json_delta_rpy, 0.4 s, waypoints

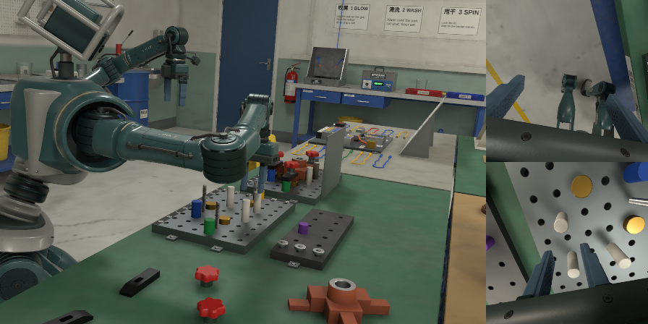R 429 -280 106, 0 0 -100, -57 82 1, 36. L 424 225 264, 0 0 -100, 0 -100 0, 110. Base. Camera -242 -1299 467, 51 82 -24, 85 -52 7

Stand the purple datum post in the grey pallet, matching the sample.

{"right": {"position": {"x": 60.4, "y": -118.1, "z": -11.0}, "rotation": {"roll": -0.3, "pitch": -0.2, "yaw": 0.0}}, "left": {"position": {"x": 0.2, "y": 0.1, "z": -0.4}}}
